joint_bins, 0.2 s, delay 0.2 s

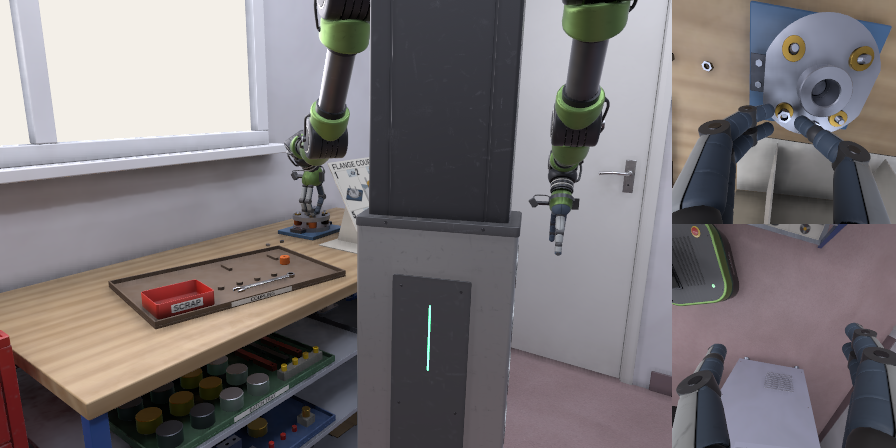R joints 0 39 37 0 -116 0, 600 -220 45, 0 0 -100, 100 0 0, 126, tips 0 -75 146, 12 74 147, -12 74 147. L joints 36 31 59 33 -65 123, 610 538 89, 0 0 -100, 97 -24 0, 22, tips 0 20 146, 12 -19 147, -12 -18 147. Torso joints 816. Base. Camera -929 -129 436, 91 35 -23, 35 -94 -1

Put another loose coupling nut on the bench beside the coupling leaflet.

128 128 128 128 128 128 255 128 128 128 128 128 128 128 128 128 128 129 127 128 129 128 40 128 126 128 128 130 128 128 130 128 128 128 128 128
